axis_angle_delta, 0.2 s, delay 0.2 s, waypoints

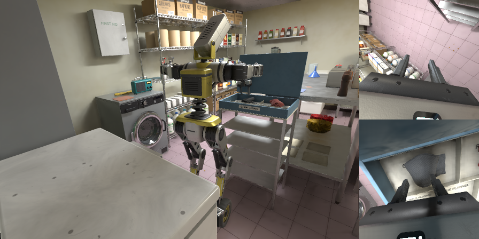R 593 -112 891, 4 -11 -99, -14 -98 11, 55. L 472 221 976, 58 0 -82, -82 0 -58, 50. Base. Camera -1026 -566 1266, 75 56 -34, 58 -81 -6

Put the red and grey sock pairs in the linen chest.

right position: 0.6 1.7 -3.5; rotation: -1.00 0.09 -0.02 7.0
left position: 0.1 0.1 0.0; rotation: -0.07 0.18 0.98 0.4
base: 0.0 0.0 0.0
